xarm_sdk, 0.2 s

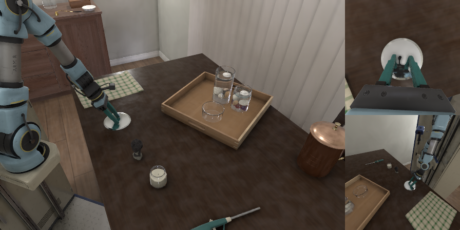R 515 -274 18, 18 -40 -90, -91 -42 1, 36. Camera -185 -787 739, 72 25 -65, 32 -95 0
arm.set_servo_cartesian([515.4, -274.1, 17.9, 179.7, -25.8, -65.3])
arm.set_gripper_position(384)

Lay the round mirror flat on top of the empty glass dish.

arm.set_servo_cartesian([510.5, -252.6, 14.4, 179.4, -25.5, -65.1])
arm.set_gripper_position(387)
